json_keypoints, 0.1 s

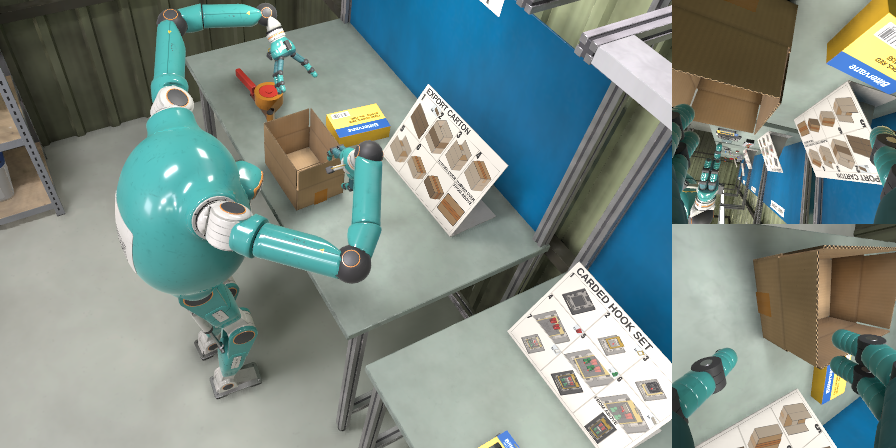R 407 -102 250, -2 58 -82, -3 82 58, 74, tips 0 -46 145, 12 45 147, -12 45 146. L 462 318 250, 18 -71 -69, 94 33 -10, 126, tips 0 77 144, 12 -76 145, -12 -76 145. Base. Camera -226 -1187 1571, 32 54 -78, 89 -44 6
{"right": {"points": [409.1, -170.8, 348.4, 407.9, -140.1, 223.3, 405.2, -63.5, 277.2], "thumb": [0.0, -45.9, 145.1], "index": [11.5, 45.0, 146.5], "middle": [-11.5, 44.8, 146.4]}, "left": {"points": [440.6, 402.8, 332.2, 530.3, 342.0, 242.8, 393.1, 294.0, 257.2], "thumb": [0.0, 77.3, 144.0], "index": [11.5, -75.9, 144.9], "middle": [-11.5, -75.9, 145.0]}, "base": [0.0, 0.0, 0.000]}

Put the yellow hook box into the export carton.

{"right": {"points": [409.6, -170.8, 348.4, 408.1, -140.2, 223.2, 404.8, -63.3, 277.4], "thumb": [0.0, -45.6, 145.2], "index": [11.5, 44.9, 146.5], "middle": [-11.5, 45.1, 146.4]}, "left": {"points": [475.2, 378.2, 339.7, 565.6, 352.1, 235.4, 447.7, 268.4, 256.5], "thumb": [0.0, 86.0, 139.5], "index": [11.5, -85.3, 140.2], "middle": [-11.5, -85.4, 140.3]}, "base": [-0.1, 0.0, 0.000]}
